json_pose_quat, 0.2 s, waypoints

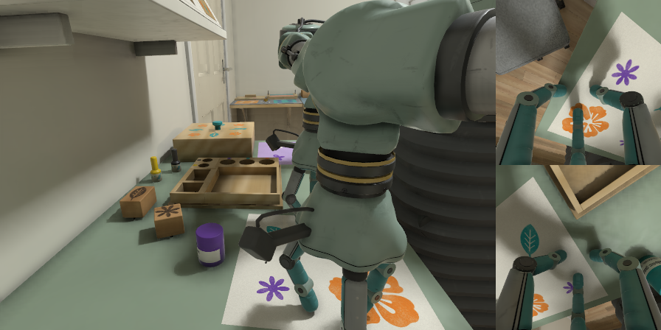R 384 144 15, 0 0 -100, -88 -47 0, 41, tips 0 -29 146, 25 14 147, -25 14 146. L 391 348 15, 0 0 -100, 85 -53 0, 41, tips 0 29 147, 25 -14 146, -24 -15 146. Base. Camera 455 566 261, 10 -93 -35, -99 -10 -3
{"right": {"position": [0.384, 0.144, 0.015], "rotation": [0.000, 0.859, -0.512, 0.000], "gripper": 0.041, "thumb": [0.000, -0.029, 0.146], "index": [0.025, 0.014, 0.147], "middle": [-0.025, 0.014, 0.146]}, "left": {"position": [0.391, 0.348, 0.015], "rotation": [0.001, 0.874, 0.485, 0.002], "gripper": 0.041, "thumb": [0.000, 0.029, 0.147], "index": [0.025, -0.014, 0.146], "middle": [-0.024, -0.015, 0.146]}, "base": [0.000, 0.000, 0.000]}

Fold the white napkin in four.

{"right": {"position": [0.384, 0.144, 0.011], "rotation": [0.002, 0.859, -0.512, 0.000], "gripper": 0.042, "middle": [-0.025, 0.014, 0.147]}, "left": {"position": [0.391, 0.349, 0.011], "rotation": [0.001, 0.875, 0.485, 0.000], "gripper": 0.042, "thumb": [0.000, 0.029, 0.146], "index": [0.025, -0.015, 0.146], "middle": [-0.025, -0.015, 0.146]}}
